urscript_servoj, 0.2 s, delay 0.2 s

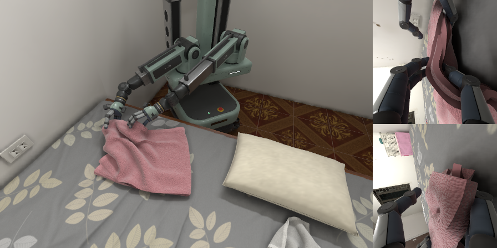R joints 77 75 23 76 -40 90, 334 -719 65, 77 -54 -35, -28 20 -94, 52, tips 0 -35 145, 12 34 146, -12 34 147. L joints -62 80 209 -115 19 110, 378 -608 83, 16 -94 -30, -5 30 -95, 13, tips 0 16 146, 12 -15 147, -12 -14 146. Torso joints 193. Camera 1068 -612 775, -63 28 -73, 39 92 1
servoj([1.3431, 1.3045, 0.023, 1.3340, -0.7003, 1.5732]) # right
rq_move(150) # right
set_thumb([0.000, -0.035, 0.145]) # right
set_index([0.012, 0.034, 0.146]) # right
set_middle([-0.012, 0.034, 0.147]) # right
servoj([-1.0851, 1.3939, 0.209, -1.9993, 0.3325, 1.9209]) # left
rq_move(229) # left
set_thumb([0.000, 0.016, 0.146]) # left
set_index([0.012, -0.015, 0.147]) # left
set_middle([-0.012, -0.014, 0.146]) # left
set_torso([0.193])

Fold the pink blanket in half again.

servoj([1.3439, 1.2914, 0.024, 1.3487, -0.6980, 1.5534]) # right
rq_move(177) # right
set_thumb([0.000, -0.028, 0.145]) # right
set_index([0.012, 0.028, 0.146]) # right
set_middle([-0.012, 0.028, 0.147]) # right
rq_move(234) # left
set_thumb([0.000, 0.014, 0.145]) # left
set_index([0.012, -0.014, 0.146]) # left
set_middle([-0.012, -0.013, 0.146]) # left
